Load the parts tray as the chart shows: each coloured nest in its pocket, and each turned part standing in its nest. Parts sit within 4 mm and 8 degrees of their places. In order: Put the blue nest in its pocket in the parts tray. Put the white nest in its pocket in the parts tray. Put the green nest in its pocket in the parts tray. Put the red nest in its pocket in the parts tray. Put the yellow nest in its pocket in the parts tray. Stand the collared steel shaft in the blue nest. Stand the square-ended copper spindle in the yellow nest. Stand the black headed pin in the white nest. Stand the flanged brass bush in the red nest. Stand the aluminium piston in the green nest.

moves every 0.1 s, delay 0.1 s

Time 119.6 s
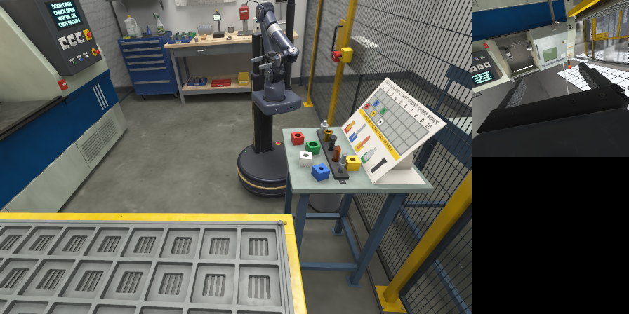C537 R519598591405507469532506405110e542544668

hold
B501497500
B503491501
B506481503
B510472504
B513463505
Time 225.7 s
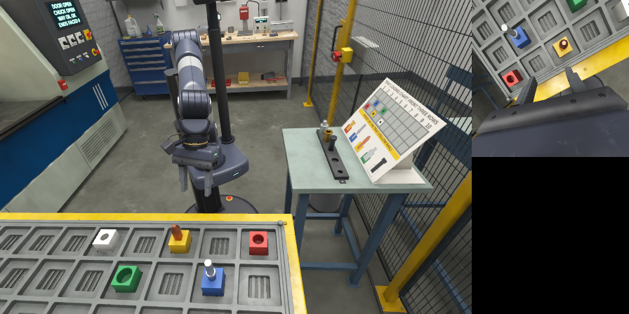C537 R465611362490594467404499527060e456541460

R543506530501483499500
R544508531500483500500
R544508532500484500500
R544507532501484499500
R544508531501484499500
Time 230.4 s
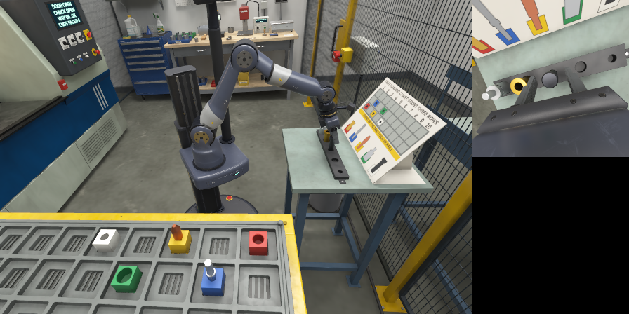C537 R598647465534594498494500400054e503555471

R498507500
hold
hold
R499499499500500500460
R499499499500500500460
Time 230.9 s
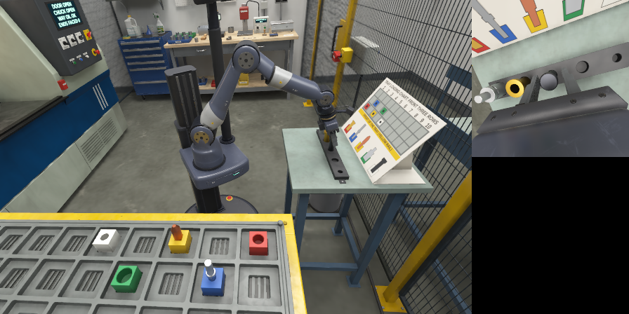C537 R598650465534594498494500400044e505556470

R499499500500500500460
hold
hold
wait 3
R499490500
R499479500
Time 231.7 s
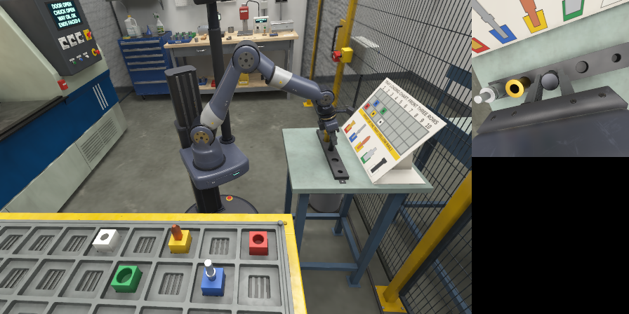C537 R598650465534594498494500400032e505556470

R499465499
R496456497
R486454489
R475460481
R470471476500505500500
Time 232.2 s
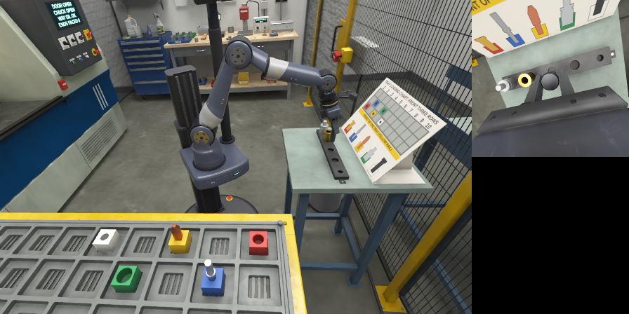C537 R595633463534594498494500400032e496551470

R467481474500511500500
R464488471500515500500
R461491469500517500500
R459494468500516501500
R457496466500514501500
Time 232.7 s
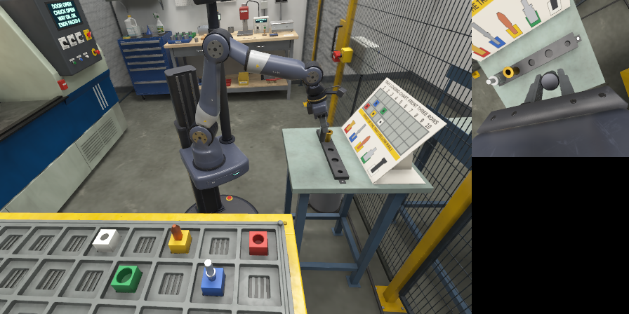C537 R577623447533594491473500404032e479544468

R456498465500513500500
R456498466500513500500
R456498466500514500500
R456497466500514500500
R456497466500513501500
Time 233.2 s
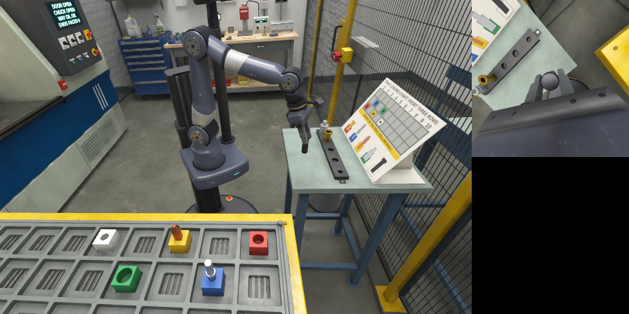C537 R554622428530594483449501414032e464541469

R456498466500513501500
R454498466500513500500
R453498467500513500500
R453498467499514501500
R453498468499514501500
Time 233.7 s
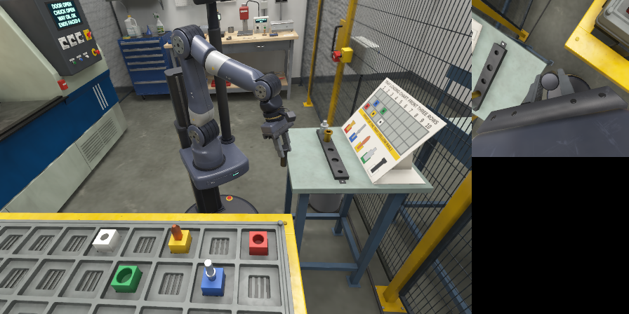C537 R530622409525594477430501429032e455540472

R452498470500514500500
R451498471500514500500
R450498472500514501500
R450498474500513501500
R450498475500513500500
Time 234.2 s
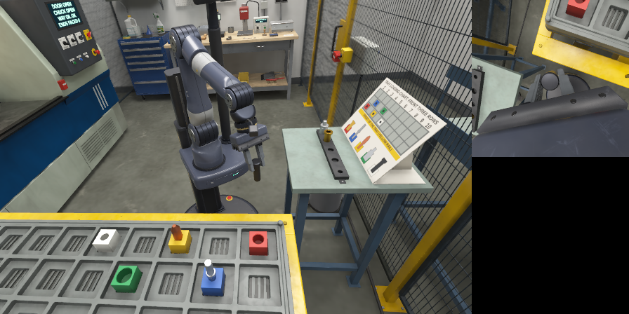C537 R504621393518594472414501450032e452540476

R449498475500514500500
R449499477500513501500
R448499478499513501500
R446498479499514501500
R446498480500514501500
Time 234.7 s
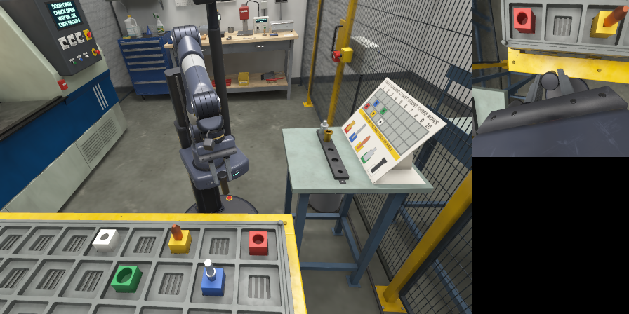C537 R477621379510594469404501472032e453540474

R447499482500513500500
R446499483500513500500
R445498484500513501500
R446498485500513501500
R446499485500513501500
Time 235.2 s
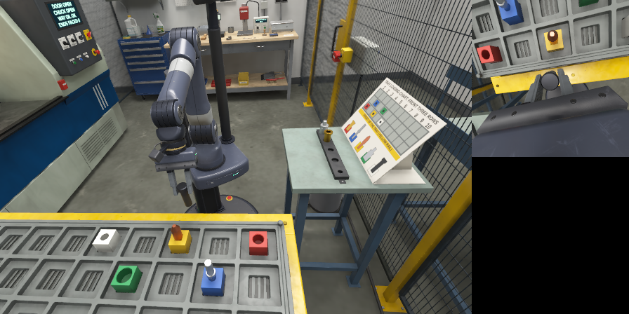C537 R445620368501595467400501500032e452540465

R446499485500513501500
R446499485500514501500
R446499485500515500500
R450500486500516500500
R453500487500517501500
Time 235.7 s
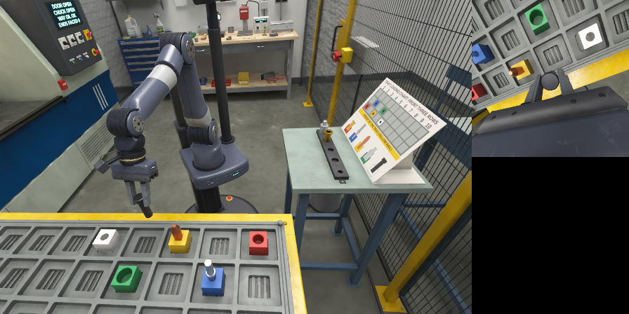C537 R417620359492595469403501526032e446543452

R459500489500516501500
R462501490500514501500
R462502490500508501500
R463503490
R472505493499500500500
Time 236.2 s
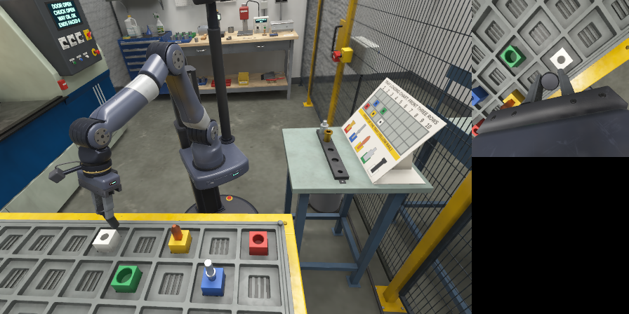C537 R397621353485595472412500547032e439546443

R482506496
R492503498
hold
hold
hold
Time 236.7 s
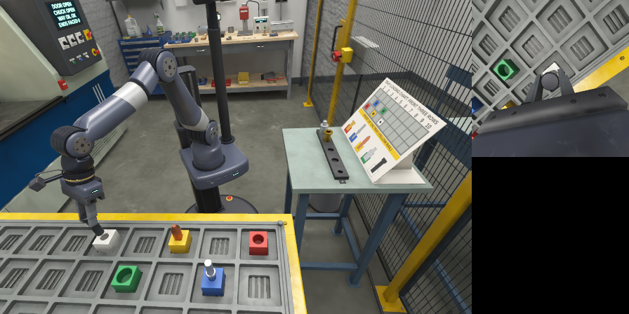C537 R388623351485595471412500547032e435549439

hold
R500499501
R501499502
hold
R501499501
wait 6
R501504502500500502500
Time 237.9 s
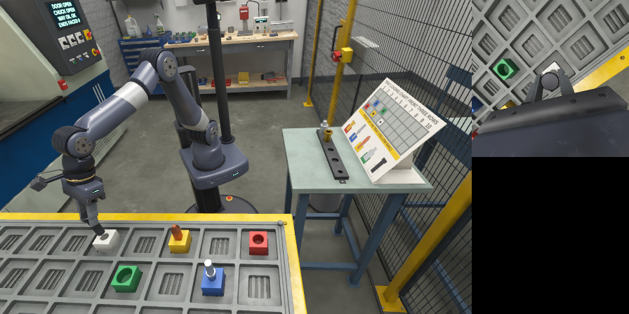C537 R388623351485595471412500547032e435549439

R502510503500500504500
R502511502499500504500
R501510502
R500509502
R500509501
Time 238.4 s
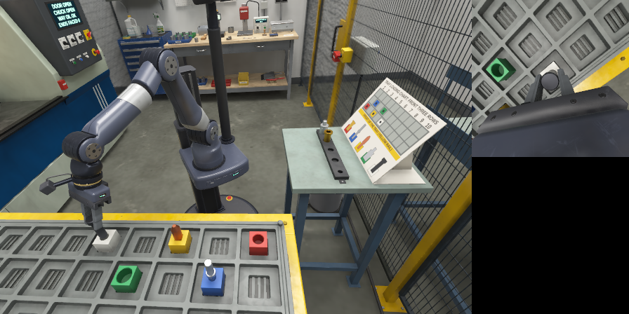C537 R388628351480594471412496547032e436548439

R500511501
R500513501
R500512501
R501510501
R501505501
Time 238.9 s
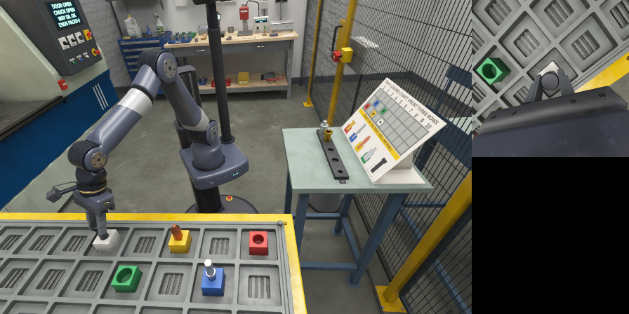C537 R388635351481594471412496547032e435550437

hold
hold
R500500501500501500513
hold
hold
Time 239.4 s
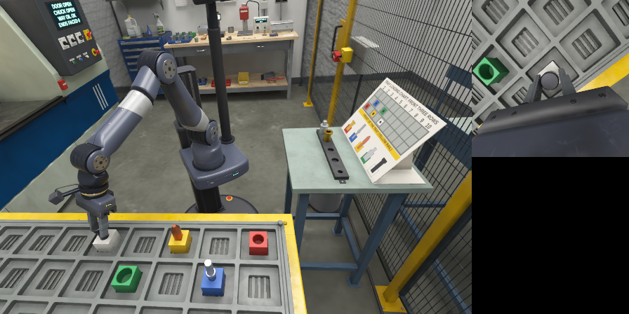C537 R388637352480594471412496548039e435550437

hold
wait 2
R500490500
R500479500
R500466500
R504460501
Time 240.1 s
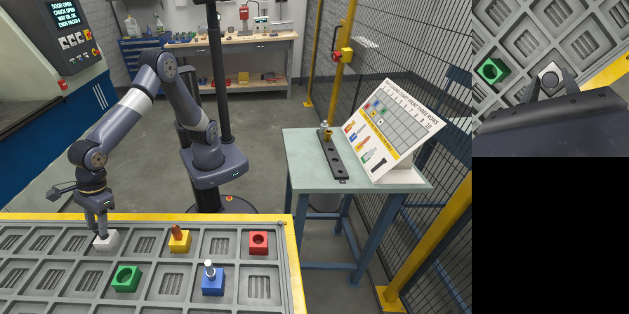C537 R388631352480594471412496548045e436549439

R519462506500499500500
R535472510501497500510
R544484512501491500500
R545494512500485499500
R548499513500483499500
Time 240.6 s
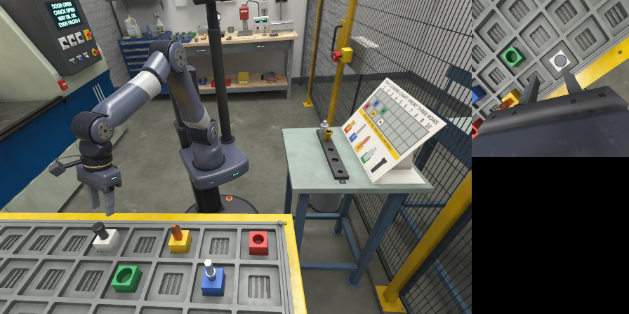C537 R401617355482594470409496542053e443544448

R553501514500484499500
R553503515500486499500
R553504515500487499500
R553504515500487500500
R554504515501486500500
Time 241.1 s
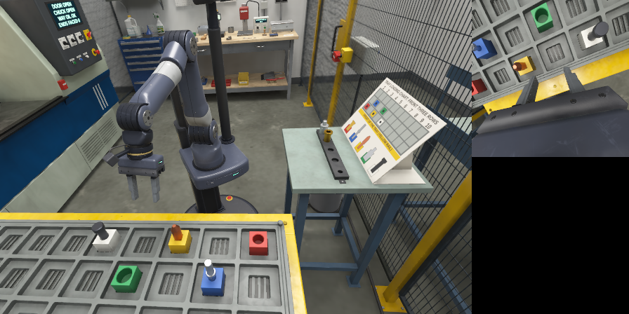C537 R429618364492594466401497514055e451541462

R554505515501486499500
R553505515500487499500
R553504516500487499500
R554504516501487499500
R553505517501487499500
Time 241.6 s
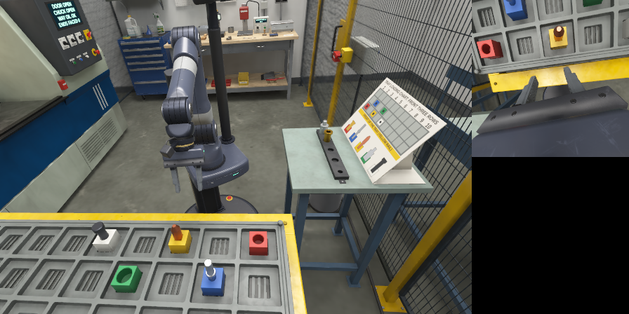C537 R458620373500594465401496489055e454540472

R553505518500486499500
R551505520500486499500
R552504521501487499500
R551504523501487499500
R550505525501486499500
